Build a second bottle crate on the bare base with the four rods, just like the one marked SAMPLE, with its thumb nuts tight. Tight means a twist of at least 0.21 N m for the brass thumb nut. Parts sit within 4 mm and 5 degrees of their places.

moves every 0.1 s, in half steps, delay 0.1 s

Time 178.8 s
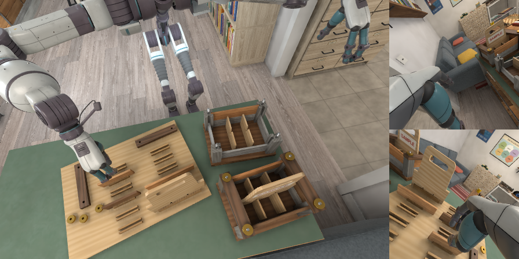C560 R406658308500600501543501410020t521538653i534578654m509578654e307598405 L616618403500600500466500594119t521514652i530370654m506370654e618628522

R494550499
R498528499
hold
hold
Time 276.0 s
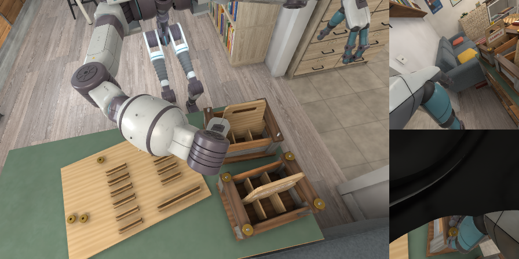C560 R505649326505600504528495596023t522534654i534578655m509578655e408607361 L616618403500600500466500594119t521514652i530370654m506370654e618628521

R501506498493502508500t501517495i498497498m499496497
R497504498494544506500t502529490i498491496m499491495e451498493
R497502501498568503500t502529489i498488495m499488494
R498500503503576499500t503530489i498485495m499485494e401506496
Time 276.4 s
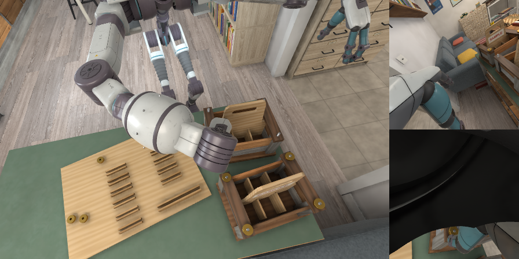C560 R505650325500600500538500593019t521538652i533577653m509578653e412605361 L616618403500600500466500594119t521514652i530370654m506370654e618628521

R498498503504576498500
R500498504502576497500i498486496
R500498504502576497500e404494507
R499498506502576497500
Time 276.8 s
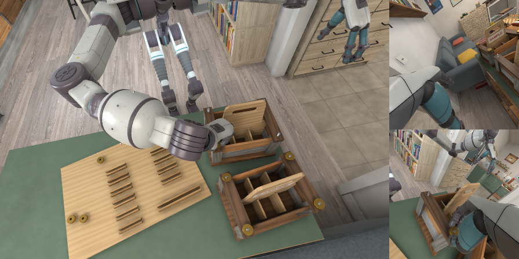C560 R505650325501600501582499557018t520538652i533576653m508576653e392606361 L616618403500600500466500594119t521514652i530370654m506370654e618628522

R500498507500574496500e413476514
R500498507500572496500
R500498507500570496500e444462514
R501498505502566497500t508530489
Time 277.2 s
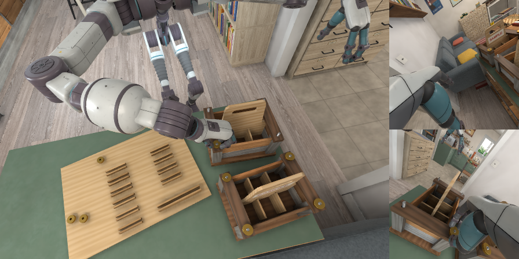C560 R505650326502600501600498505017t518538652i533575653m508577653e375600363 L616618403500600500466500594119t521514652i530370654m506370654e618628522

R502498504501562498500e474444513
R502498504500560500500 Le500500500
R503498502498562499500
R503498499498562499500
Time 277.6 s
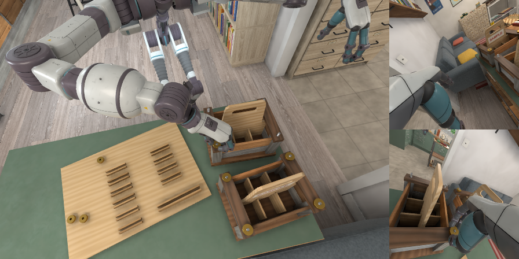C560 R505650326503600500591498459017t520539652i534575653m508577653e370590366 L616618403500600500466500594119t521514652i530370654m506370654e617627522

R503496499497564501500
R504494498497570501500e532462500
R504494498497574501500
R504494498497576501500e553470496
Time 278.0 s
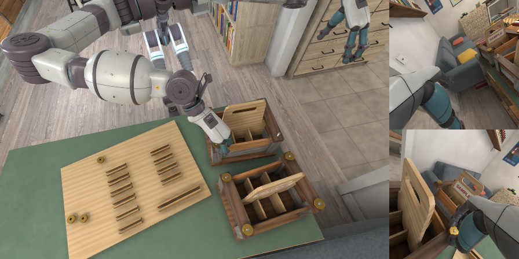C560 R505650326503600499560497420017t521538652i534576654m508576653e373582366 L616618403500600500466500594119t521514652i530370654m506370654e618628521

R503496499497576501500
R503496499499576502500e576474496
R502496501500576504500t503517495i498492497m500493497
R503498502500576504500t500502500i500499500m500499500e589482498
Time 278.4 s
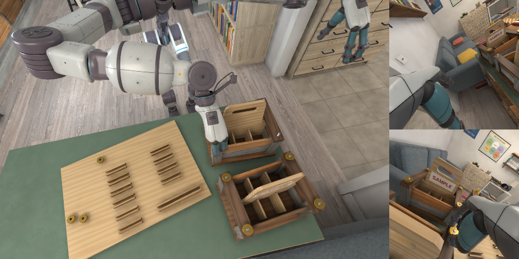C560 R505650326502600498508498400017t521538652i534576654m508576653e385577365 L616618403500600500466500594119t521514652i530370654m506370654e618628521

R503498502501564503500t500499500i500500499m500501500
R503502502502534504500t500499500i500501500
R502504501503510502500t501499500
R500502500t500499500i500501500m500500499
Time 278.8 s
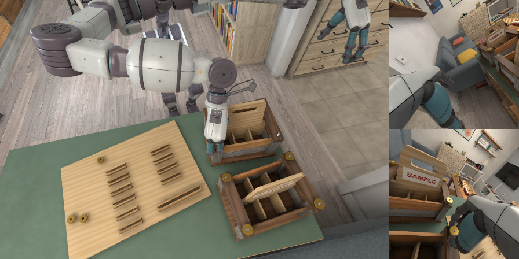C560 R505650326500600499472499404021t521537652i534578654m508579654e399576365 L616618403500600500466500594119t521514652i530370654m506370654e618628521

Rt500495500i500504500m500503500
R502502501501500503500t500491500i499510500m501509500
Ri499511501m501511501
Ri500506501m501508501
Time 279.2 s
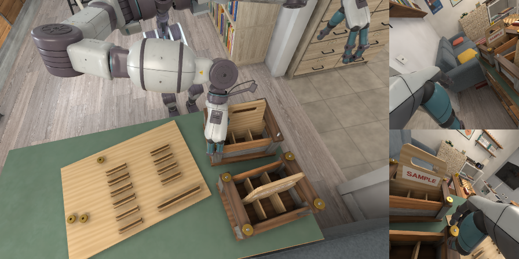C560 R506650326500600500472500404034t521530653i534585654m508584654e400576365 L616618403500600500466500594119t521514652i530370654m506370654e618628522

Rt500499501m501502501
R498498499498480499500
R497498501498442499500e436498502
R495496501497412501500
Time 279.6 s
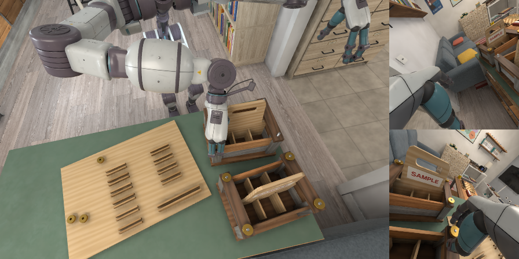C560 R506650326499600499484499401041t521528653i534589655m509589655e398576365 L616618403500600500466500594119t521514652i530370654m506370654e617628522

R493496500496402500500e395516506
R494496499498404496500
R496496495498410496500e417530507
R500498493499418495500
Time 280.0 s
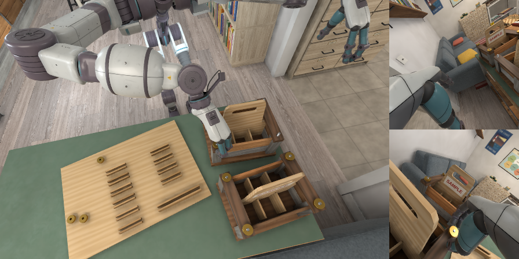C560 R505649326500600496552497414040t521528654i534588655m509589655e379579366 L616618403500600500466500594119t521514652i530370654m506370654e617628522

R501500494500428496500e456526504
R500502496502434497500
R499500497502436497500
R500502500503436499500
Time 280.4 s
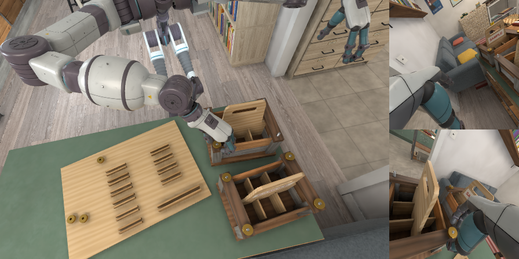C560 R505649325502600496588496453040t521528654i534588655m509589655e370584367 L616618403500600500466500594119t521514652i530370654m506370654e617628522

R501502503503434499500e504578489
R501502503504432498500
R499504502504430498500
R501500503502426497500
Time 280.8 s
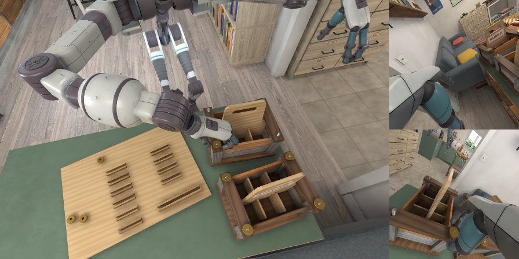C560 R505650325504600499600496501040t521528654i534588655m509589655e371598364 L616618403500600500466500594119t521514652i530370654m506370654e618628522

R501502503501418498500e571540486
R502502501501410498500t500502500i500498500m500499500
R503500502500406500500t500506500i500495500m500495500e614514487
R503502499501402503500t500509500i500492500m500492500
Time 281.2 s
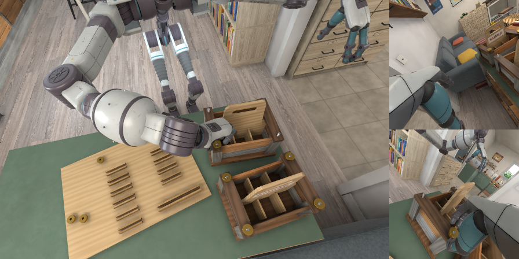C560 R505650326506600502580494560039t521529654i534587655m509588655e385608361 L616618403500600500466500594119t521514652i530370654m506370654e618628521

R503498499500402504500t500511500i500490500m500489500e641488501
R503500502499404506500t500501500i500489500m500489500
R504500500496434507500t500499499i500494500m500494500
R501504498493474508500t500506498i499498499m500498499
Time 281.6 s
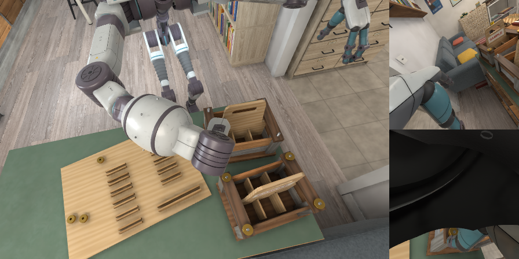C560 R505650326504600504523495597022t522534654i534576655m509577655e412607361 L616618403500600500466500594119t521514652i530370654m506370654e617628521

R498504496494520506500t501522494i498494497m499496497e478492499
R497502498498558503500t503532490i498487495m499490495
R496500500502576501500t504535487i497484494m499486493e408506491
R496500502503578499500t505534487i497483494m499485493
